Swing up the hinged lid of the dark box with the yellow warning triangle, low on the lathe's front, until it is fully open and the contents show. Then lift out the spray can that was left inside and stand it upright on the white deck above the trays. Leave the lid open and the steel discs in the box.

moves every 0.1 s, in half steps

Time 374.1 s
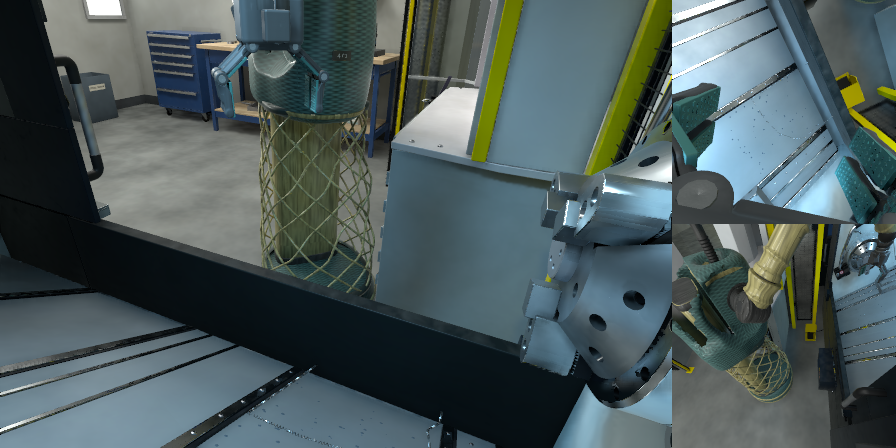C529 R479535392500600500593500538112e454407487

hold
R499510510500502500500
R493526524497504500500
R488546544494508500500
R482562558492510500500
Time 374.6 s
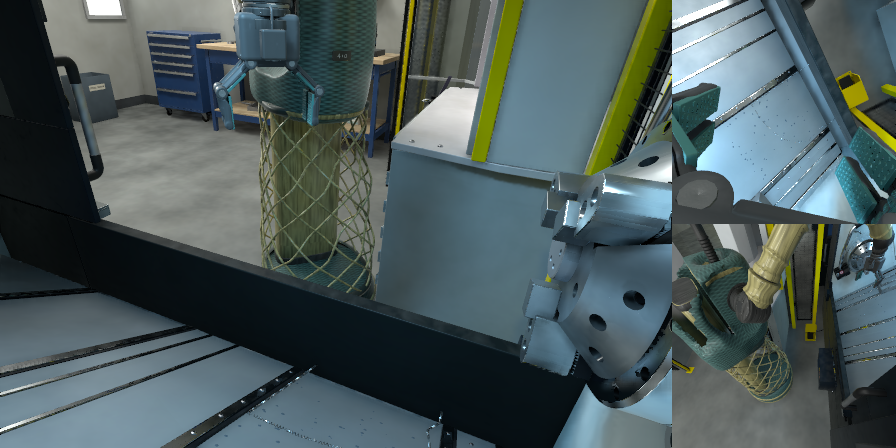C529 R477543399500600497594501534112e455406488

R479572567492510500500
R479574569492512500500
R478574571492512500500
R481572571492512500500
R484570571492512500500
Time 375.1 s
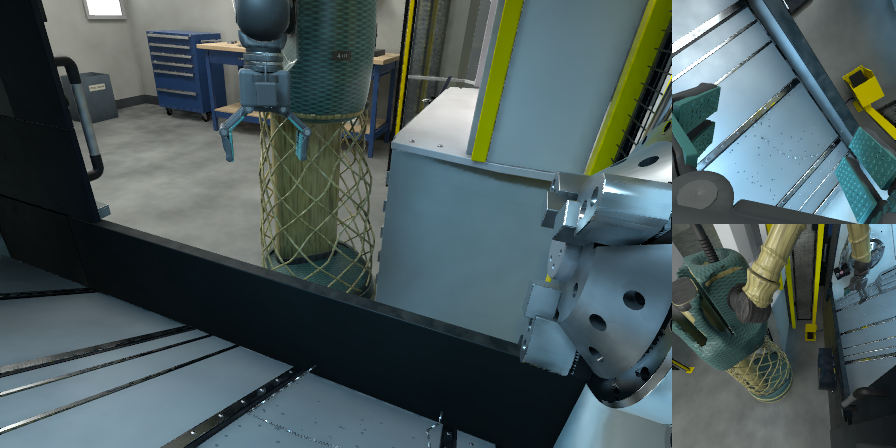C529 R472563417500599489597503523112e459405490

R481574571493512501500
R479576569493512501500
R481576568492512500500
R481574568492512500500
R479574569492512500500
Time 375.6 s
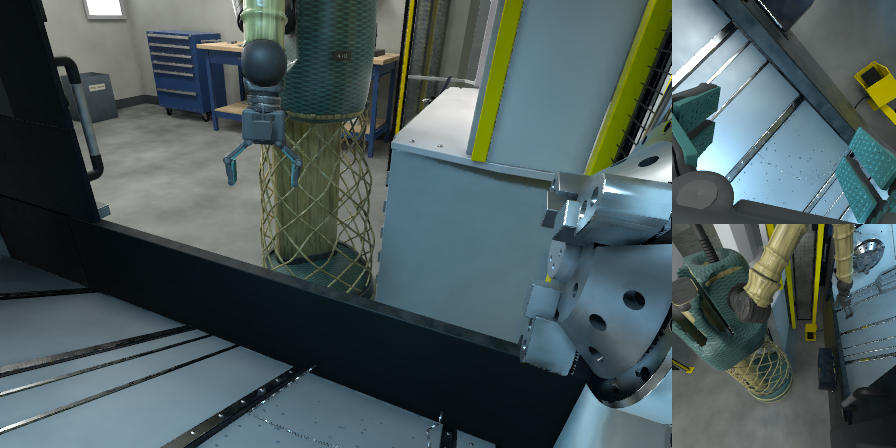C529 R466584436498598482599505511112e467412485

R481576571492512500500
R479576569492512500500
R476574569492512500500
R474570569492512500500
R472570574492514500500
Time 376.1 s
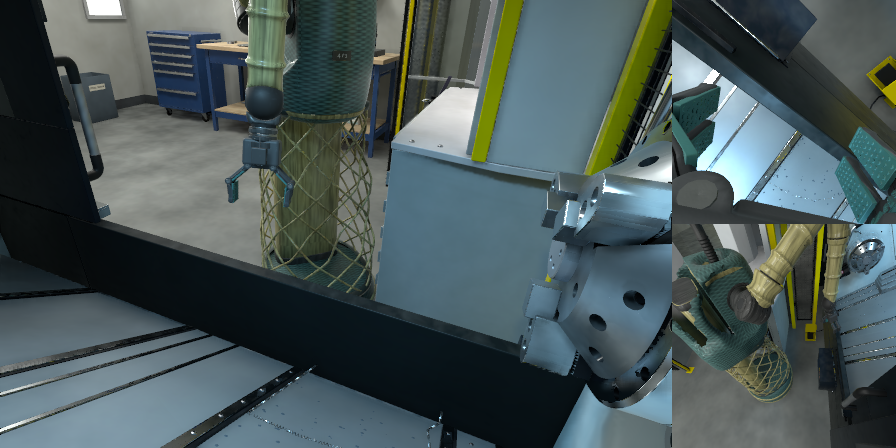C529 R460604455495596474600505499112e473426474

R472572574492514500500
R471572572492514500500
R469570571492512500500
R465566572490514499500
R464560577489514500500
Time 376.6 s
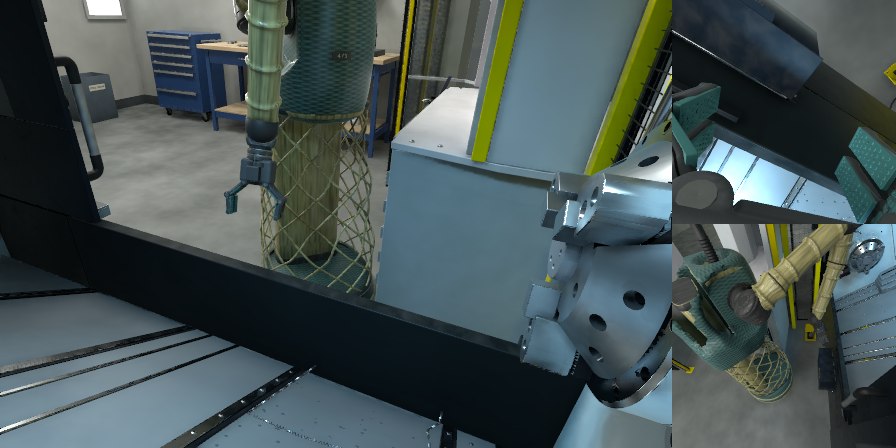C529 R451623475491594467599504485112e472452459

R464558577489514500500
R464560577489516500500
R464560574489516500500
R460562578489516500500
R461560577489514500500
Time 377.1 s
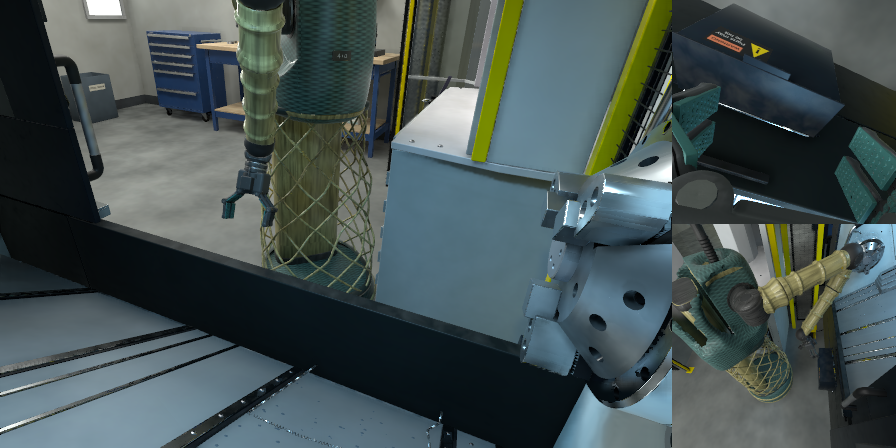C529 R441639496486590459596502470112e468489448

R462556572492514500500
R466546560492512500500
R473534544493510499500
R485520524
R494508509499502501500
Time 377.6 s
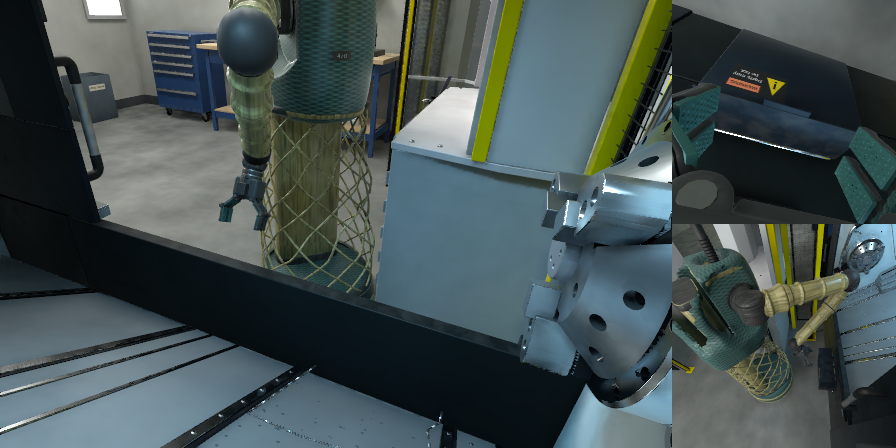C529 R434649508482588455593499462112e461517447

hold
hold
R500502500500500500460
R500516497496500501460
R504534493490500504460
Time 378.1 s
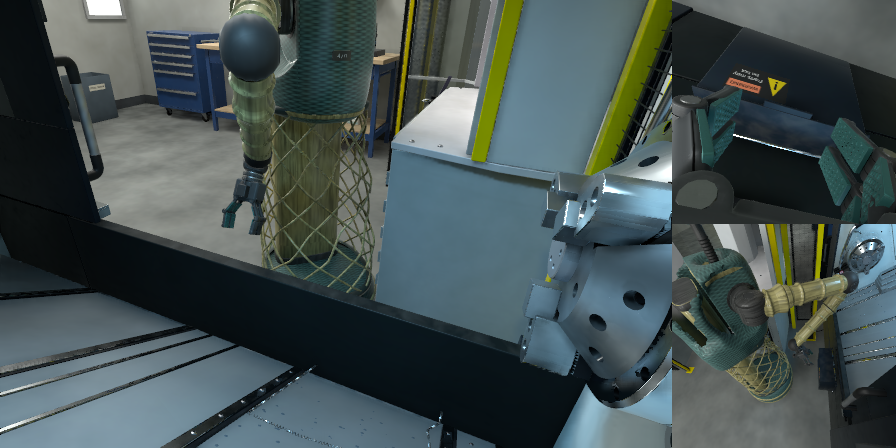C529 R434651507481586453593500462074e462519447

R507558487482500507460
R508576483473500510460
R507586484472500512460e536618538
R504586487472500512468
R500578483476500510500
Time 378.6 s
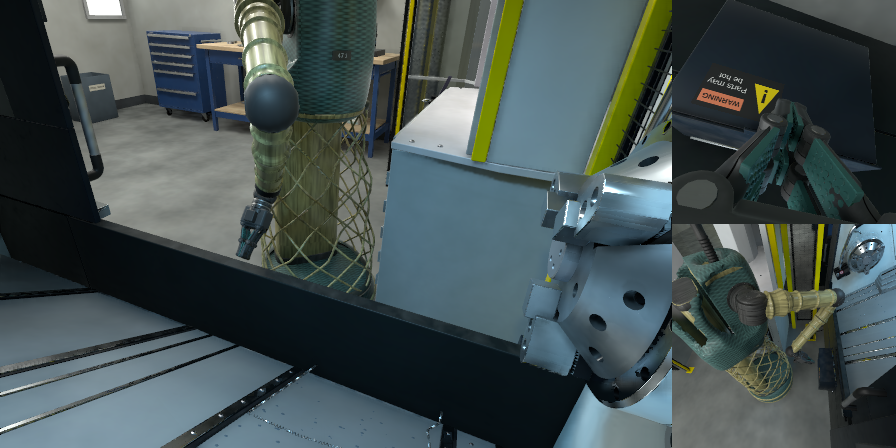C529 R435673503473571435592500462000e469546455

R496566479482500507500
R491548472487500504500
R487528470
R486508472499500501500
R490494479
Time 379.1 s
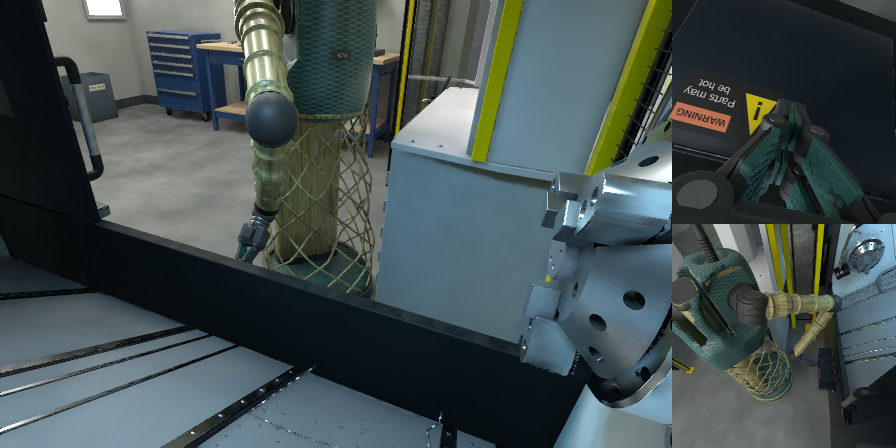C529 R432681496471565429592500462000e469555459

R496482487
R500472494
R500464497
R497458497
R494448492501500499500
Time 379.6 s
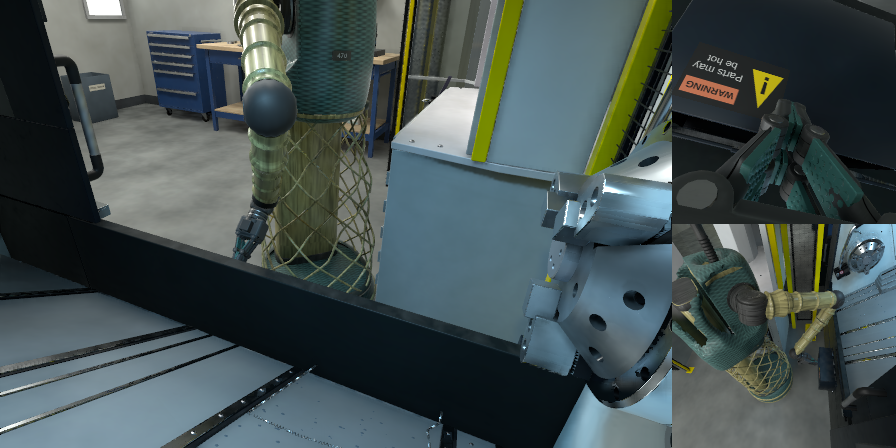C529 R432673494471565430592500462000e468548456

R491442486506500497500
R489436475510500496500
R486434466514500494500
R483436455521500493500
R480438446524500490500
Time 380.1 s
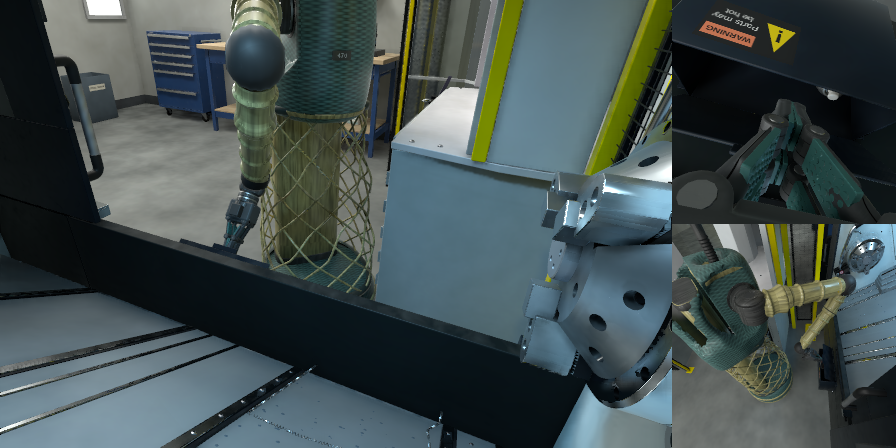C529 R429658488475574438593500462000e464523448

R477446441525500489500
R476456442527500490500
R477464446525500491500
R481474453521500493500
R484482459516500493500
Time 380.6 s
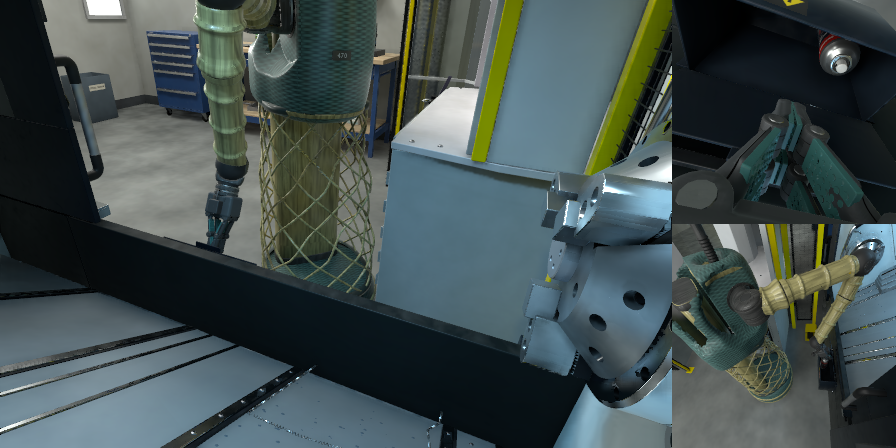C529 R423647473483589458593500462000e450490446

R487490468510500496500
R489496475
R491498480
R496498487
hold
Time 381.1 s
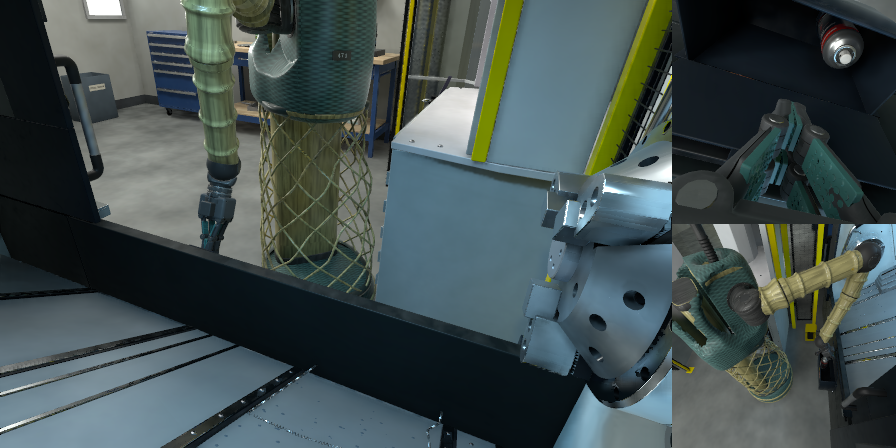C529 R421646469485591462593500462000e446483446

hold
R517510497504500499540
R538522504513500496540
R554536508518500493540
R558546504520502491540
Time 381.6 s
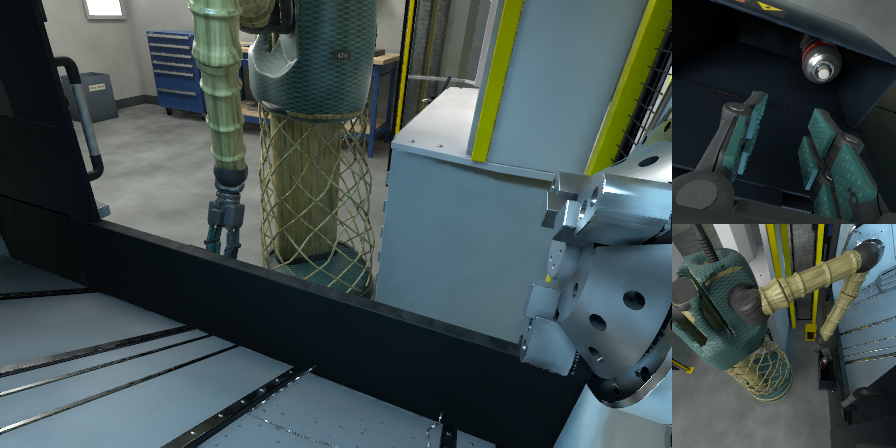C529 R428651470488594469593500462043e449484446

R552556495520500491540
R545560488518500493540
R537550488514500494533
R527536493510500496500
R514518497506500497500
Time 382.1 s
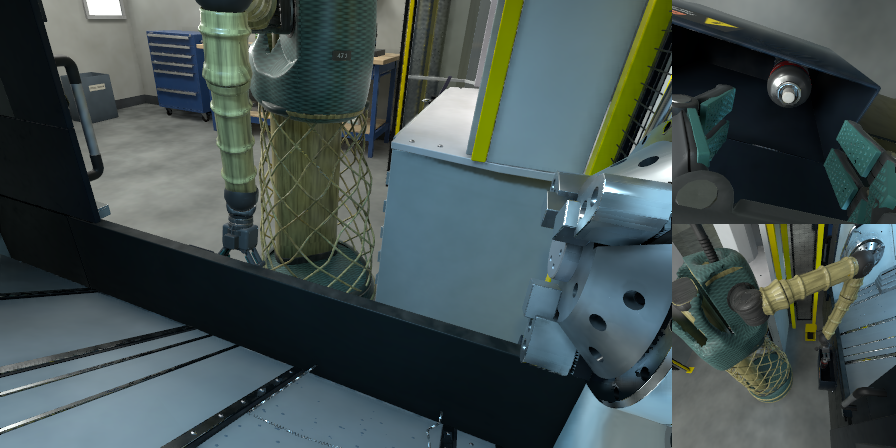C529 R440665468493598484592500462094e452492445

R504506501
hold
hold
R500520497
R500544497
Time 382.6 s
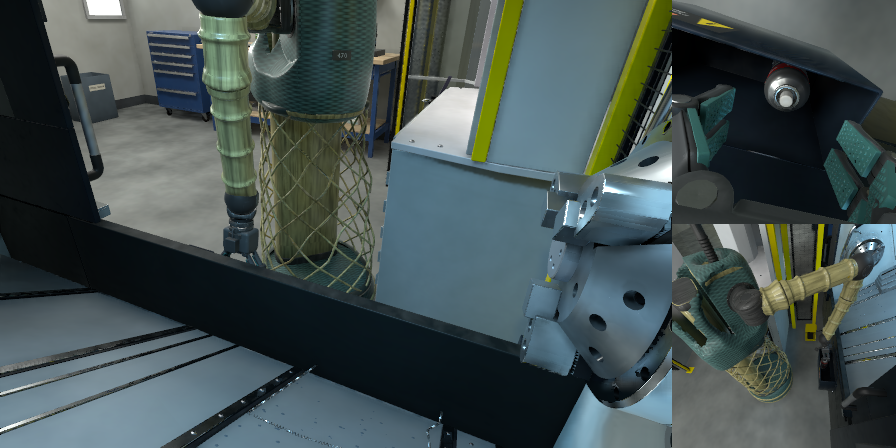C529 R440667468494599484592500462094e451494445

R500562497
R501568499499500499500
R500568500
R500566500
R503562500
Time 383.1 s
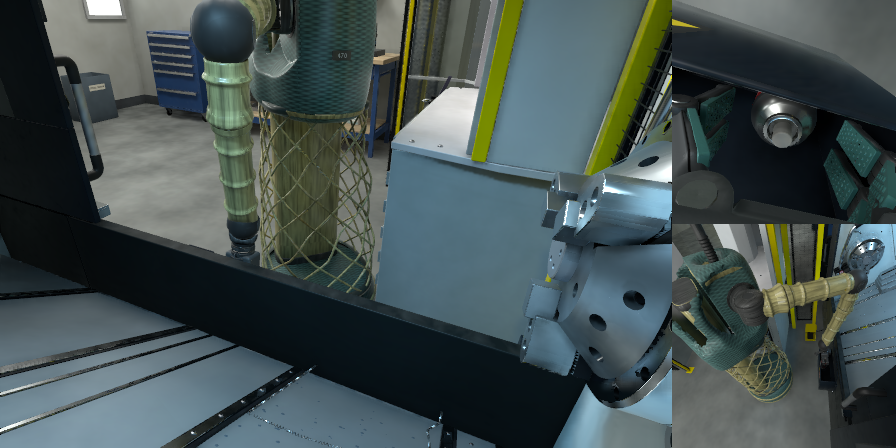C529 R440687467494599484592499462094e451512445

R503556500
R500542500
R499528501
R500514500
hold
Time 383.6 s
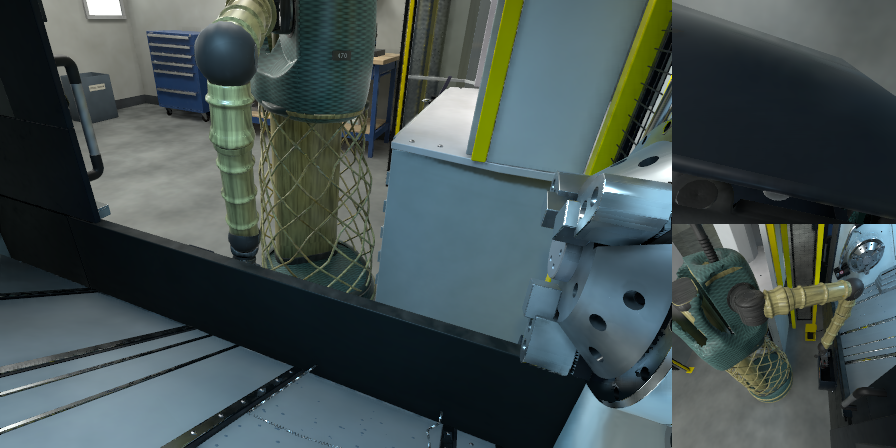C529 R440696467494599484592499462094e451522446

hold
R499498501500500500460
R499498501500500500460
R500500500500500500460
R501500501500500500460
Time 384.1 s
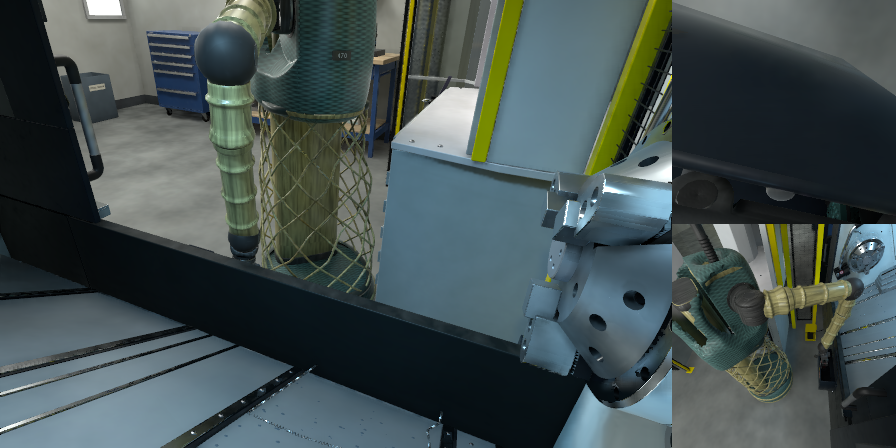C529 R440696467494599484592499462065e451522446

R503500500500498500490
R500500500500500500490
R500500500500500500490
hold
hold
hold
